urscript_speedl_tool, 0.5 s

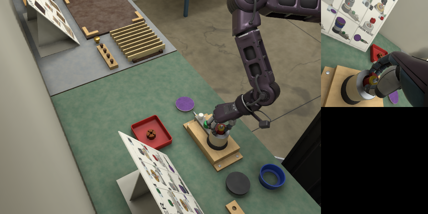R 195 744 507, -3 100 5, -100 -3 -2, 25, tips 12 20 104, 20 56 105, 5 58 105, -8 36 47, -18 35 43. Base. Camera 861, 0 78 63, 100 0 0

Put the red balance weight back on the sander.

speedl(in_tool([0.000, 0.000, 0.000, 0.00, 0.00, 0.00]), a=5)
rq_move(85)
set_thumb([-0.002, -0.051, 0.004])
set_index([0.002, 0.041, 0.002])
set_middle([0.000, 0.039, 0.004])
set_ring([0.000, -0.002, 0.008])
set_little([0.001, -0.004, 0.004])
set_base([0.000, 0.000, 0.000])
